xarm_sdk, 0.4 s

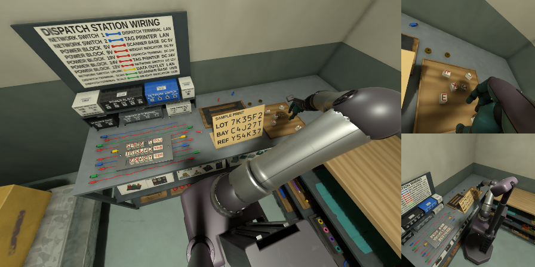R 344 -532 193, -2 -2 -100, 80 -60 0, 25, tips 15 19 124, 15 75 125, 6 44 74, -10 41 65, -22 39 60. Base. Camera 8 128 771, 54 -18 -82, -32 -95 0
arm.set_servo_cartesian([343.5, -532.5, 192.7, -179.9, 1.5, 53.0])
arm.set_gripper_position(224)
arm.move_thumb(14.8, 18.7, 124.2)
arm.move_index(14.9, 74.6, 125.4)
arm.move_middle(6.5, 43.6, 74.0)
arm.move_ring(-9.8, 40.6, 65.4)
arm.move_little(-21.6, 38.7, 59.6)
base.move(0.0, 0.0, 0.0)

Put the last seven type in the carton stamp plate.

arm.set_servo_cartesian([324.9, -675.9, 112.6, -180.1, 3.1, 19.6])
arm.set_gripper_position(223)
arm.move_thumb(14.8, 18.8, 124.2)
arm.move_index(14.9, 74.7, 125.1)
arm.move_middle(6.6, 43.8, 74.0)
arm.move_ring(-9.9, 40.7, 65.3)
arm.move_little(-21.0, 38.8, 59.0)
